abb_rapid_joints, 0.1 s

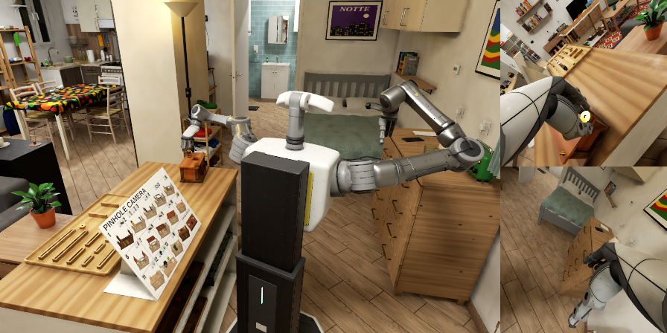R joints 75 71 -31 112 -102 102 -128, 546 -237 327, 0 0 -100, 100 0 0, 104, tips 9 -10 133, 25 112 135, 7 113 135, -11 113 131. L joints 78 43 112 47 -124 -98 106, 377 779 118, 0 -1 -100, 100 4 0, 27, tips 15 -29 135, 26 -72 136, 7 -73 135, -11 -44 71. Torso joints 701. Base. Camera -930 -368 808, 79 44 -42, 49 -87 0
T_ROB_R: MoveAbsJ [75.2,70.8,-30.5,111.6,-102.5,101.8,-128.4], vmax, fine, tool0;
T_ROB_R: g_MoveTo 103.7;
T_ROB_R: Set_thumb [8.8,-10.0,133.1];
T_ROB_R: Set_index [24.9,112.2,134.9];
T_ROB_R: Set_middle [6.5,112.7,135.3];
T_ROB_R: Set_ring [-11.4,113.1,131.3];
T_ROB_L: MoveAbsJ [78.2,42.9,112.4,46.8,-124.3,-98.0,105.9], vmax, fine, tool0;
T_ROB_L: g_MoveTo 27.2;
T_ROB_L: Set_thumb [15.0,-29.0,134.5];
T_ROB_L: Set_index [25.5,-72.1,135.6];
T_ROB_L: Set_middle [6.6,-72.7,135.3];
T_ROB_L: Set_ring [-10.6,-43.8,71.0];
Set_torso [700.8];
Set_base [0.0,0.0,0.0];

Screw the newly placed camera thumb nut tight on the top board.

T_ROB_L: MoveAbsJ [78.2,42.7,112.3,46.7,-124.3,-97.8,105.6], vmax, fine, tool0;
T_ROB_L: g_MoveTo 22.1;
T_ROB_L: Set_thumb [16.0,-33.0,134.5];
T_ROB_L: Set_index [25.5,-68.1,135.6];
T_ROB_L: Set_middle [6.6,-69.7,135.3];
T_ROB_L: Set_ring [-10.6,-43.7,70.7];
Set_base [0.1,0.0,0.0];
